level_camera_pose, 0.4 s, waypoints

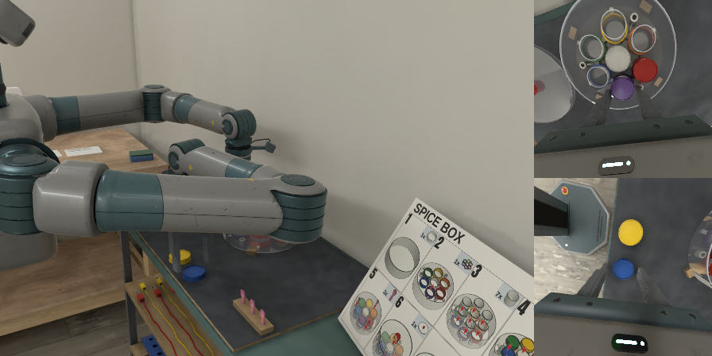R -162 600 1024, 0 100 0, 83 0 56, 68. L -64 576 1215, 0 100 0, 40 0 -92, 55. Base. Camera 646, 1 35 94, 100 -2 0
R460650506500600500583500556068 L484644554500600500540500408055 B500500500

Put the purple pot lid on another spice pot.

R459650506 L484644554500600500541500409042
